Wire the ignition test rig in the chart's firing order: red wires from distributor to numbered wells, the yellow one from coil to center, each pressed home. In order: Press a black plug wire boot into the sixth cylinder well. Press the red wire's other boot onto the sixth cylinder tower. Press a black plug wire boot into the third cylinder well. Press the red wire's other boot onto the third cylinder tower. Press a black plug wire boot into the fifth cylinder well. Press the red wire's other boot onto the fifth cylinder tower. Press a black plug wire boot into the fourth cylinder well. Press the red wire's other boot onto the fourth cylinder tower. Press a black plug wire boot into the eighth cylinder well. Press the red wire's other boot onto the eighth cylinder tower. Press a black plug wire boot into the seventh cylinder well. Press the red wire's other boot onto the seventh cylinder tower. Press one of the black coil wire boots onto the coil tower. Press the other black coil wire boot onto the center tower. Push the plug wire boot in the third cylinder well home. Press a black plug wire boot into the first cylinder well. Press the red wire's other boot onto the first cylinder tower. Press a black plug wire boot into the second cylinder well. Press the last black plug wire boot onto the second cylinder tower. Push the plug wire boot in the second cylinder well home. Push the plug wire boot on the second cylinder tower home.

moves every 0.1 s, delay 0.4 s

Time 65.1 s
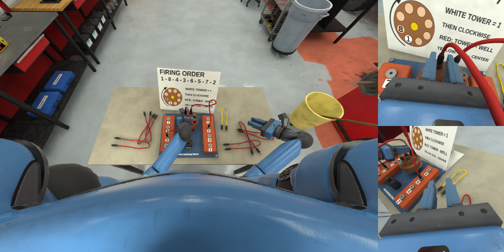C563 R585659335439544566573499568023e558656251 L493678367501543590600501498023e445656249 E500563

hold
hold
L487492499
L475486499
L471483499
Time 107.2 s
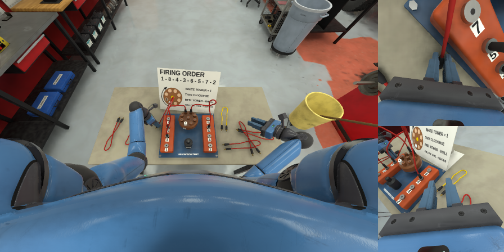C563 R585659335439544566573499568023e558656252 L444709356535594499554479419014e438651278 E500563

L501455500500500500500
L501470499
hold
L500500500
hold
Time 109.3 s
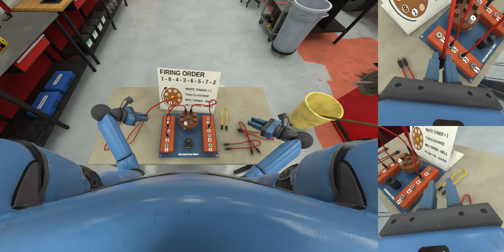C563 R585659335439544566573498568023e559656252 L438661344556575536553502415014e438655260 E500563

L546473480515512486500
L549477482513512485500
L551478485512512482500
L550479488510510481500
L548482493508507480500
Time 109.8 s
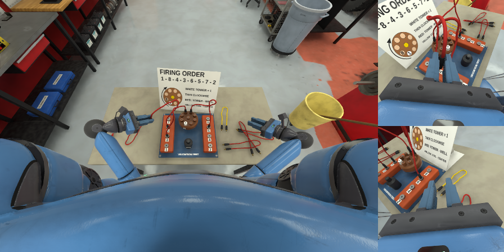C563 R585659335439544566573499568023e559656252 L455641330575546547541523412014e446656245 E500563

L545487499505503479500
L541494507502499480500
L536501515499494483500
L530509522497490487500
L525516526495487490500
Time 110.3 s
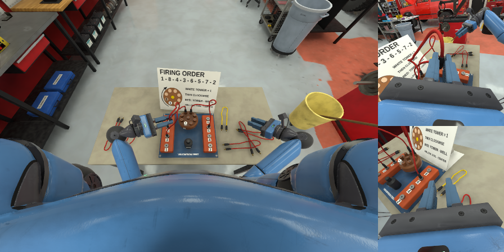C563 R585659335439544566573499568023e558656251 L482629323592510537533530410014e449655230 E500563

L520521527495484493500
L516524526495482497500
L511525524495481500500
L508527522495481501500
L505528520496480503500
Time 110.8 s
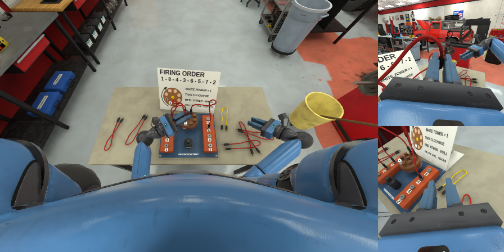C563 R585659335439544566573499568023e558656251 L500631331586484549551516416014e442654225 E500563

L502527517496480504500
L499526514496480505500
L496525511496479506500
L493523508495479506500
L491521507494479506500
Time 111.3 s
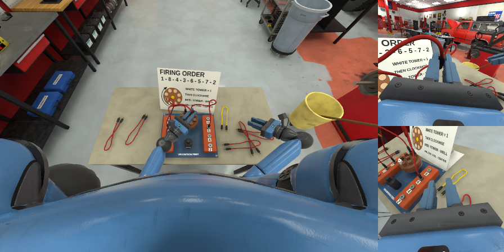C563 R585659335439544566573499568023e559656252 L506645344562488577578508438014e435654228 E500563

L490517506491479506500
L492516506487481504500
L499515509483486501500
L507515513481491498500
L514517521483498494500
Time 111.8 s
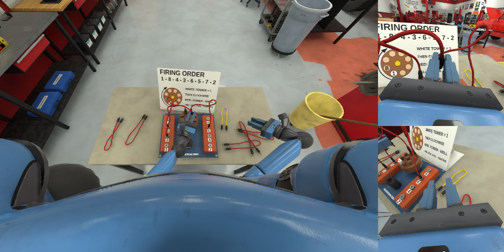C563 R585659335439544566573499568023e559656251 L504657351528500596595513472014e433655235 E500563

L517520528487503492500
L513522525493504494500
L506522516497503497500
L501513507
L499503502
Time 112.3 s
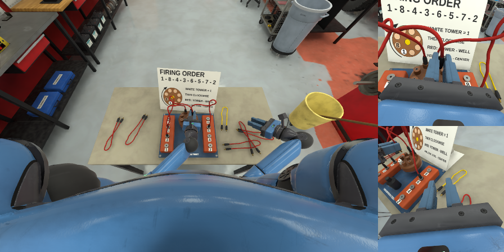C563 R585659335439544566573499568023e558656252 L505666358507529595599508490014e443656246 E500563

hold
hold
hold
L501500500
hold
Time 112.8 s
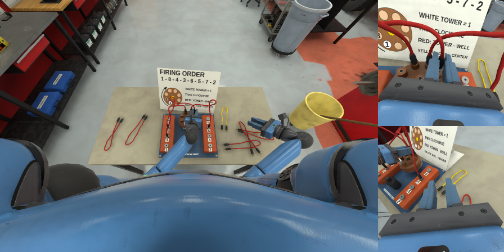C563 R585659335439544566573499568023e559656251 L509675365513536592599501485014e448656251 E500563

hold
hold
hold
hold
hold
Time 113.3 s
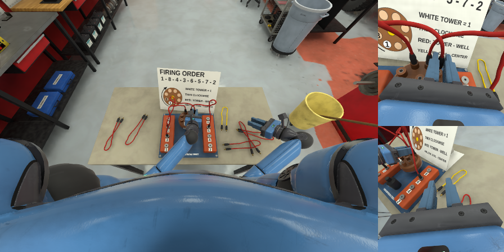C563 R585659335439544566573499568023e559656251 L509675365513536593599501485014e448656251 E500563

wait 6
L500506500
L500511500
L499508499
L498503498
L500503499
L503503499
L502503502
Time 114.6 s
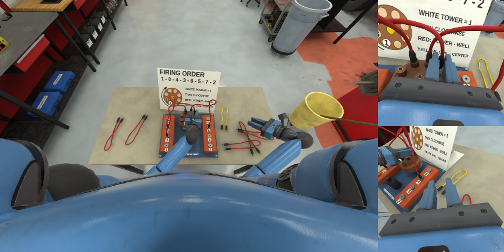C563 R585659335439544566573499568023e558656251 L509677366513535593599501485014e448656251 E500563

L500502504
L500505503
L500509501
L500512501
L500513501
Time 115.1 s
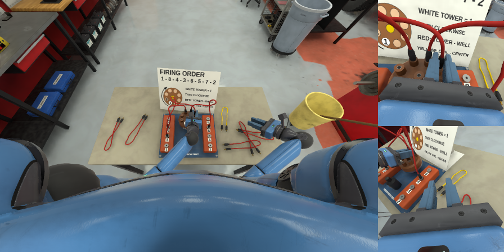C563 R585659335439544566573499568023e559656251 L509678365513535593599502486014e448656252 E500563

L500512501
hold
hold
hold
L500504502
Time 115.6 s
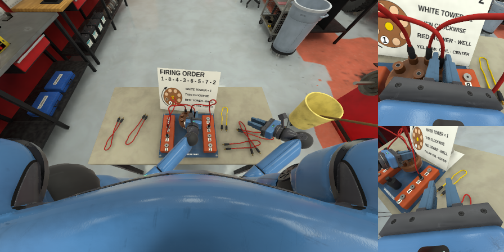C563 R585659335439544566573498568023e559656252 L509681366513534593599501485014e448656252 E500563

L501500502
L501499502
L501499501500500500514
L501498501500500499509
hold
hold
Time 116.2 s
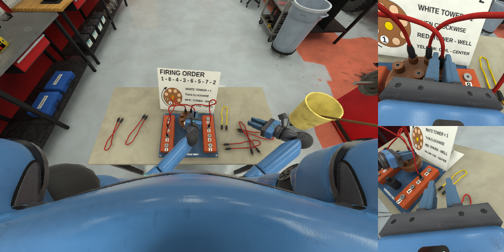C563 R585659335439544566573499568023e559656252 L509680365513535593599501486014e448656252 E500563

hold
hold
L499500498
L497496490
L497492480
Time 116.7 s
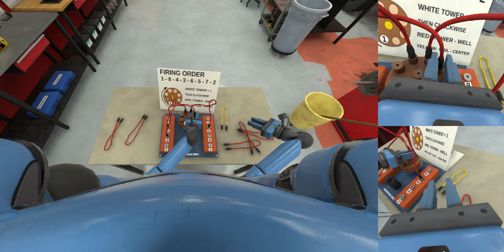C563 R585659335439544566573498568023e559656251 L510680365513536593599501486023e448656252 E500563

L497491476
L497491478
L499494487
L500498496
hold
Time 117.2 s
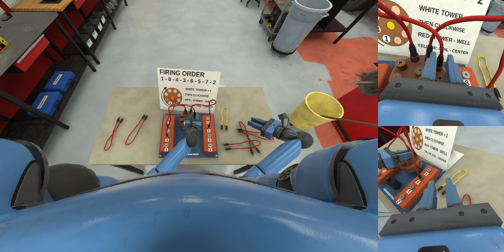C563 R585659335439544566573499568023e558656251 L509678361513536592599501485023e445656249 E500563

hold
R500505502505493492500 L500483496501500500500
R499510503510486484500 L499464491503500500500
R496512504513483483500 L496452489508502499500
R494513505513481485500 L493447491513505498500
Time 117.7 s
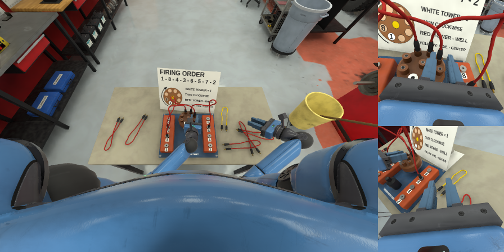C563 R585659335439544566573499568023e558656252 L508676355513536593599501485023e442656245 E500563

R492512505513480487500 L490450494518508497500
R490512505514479489500 L488457496520510495500
R489512506514479490500 L485466494519511494500
R490512507514479491500 L482474492517512494500
R490513506514479491500 L475478492514511493500
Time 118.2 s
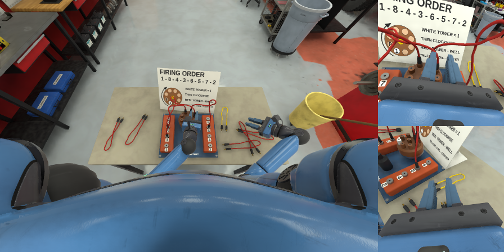C563 R584664338435548559551470581023e561656254 L506656351517525595598501482023e438656242 E500563

R491514506515479490500 L468480492511510491500
R493513506514481490500 L465482493508508491500
R493512506513483490500 L464482494507506491500
R493513506513483490500 L462484498507505493500
R493515506514481489500 L459491503507504495500
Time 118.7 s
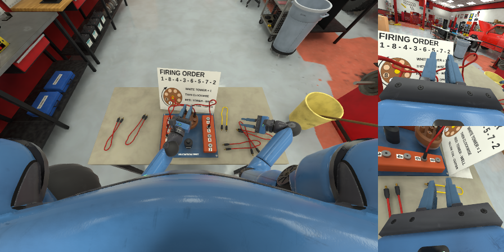C563 R578671341423548543508442581023e566654261 L497638347537491592593499463023e431653227 E500563

R495515507514480488500 L460501510506505499500
R496516506514480488500 L462512516503506503500
R497516505514480488500 L463521520500506507500
R498516503514479488500 L462525521497506511500
R500515503514479488500 L460524517494507514500
